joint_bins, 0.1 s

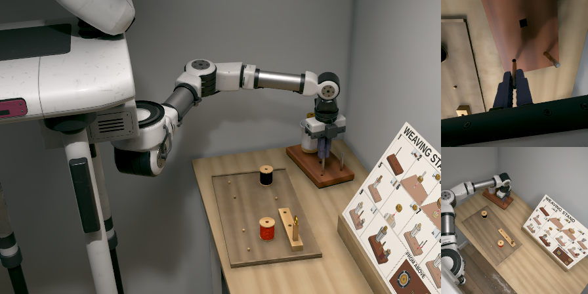R joints -62 97 97 83 82 84 62, 790 208 945, 0 0 -100, 99 13 0, 7. Torso joints 679. Base. Camera 208 -1185 1857, 16 85 -51, 98 -21 -4

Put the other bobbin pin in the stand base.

128 128 128 128 128 128 128 11 128 128 128 128
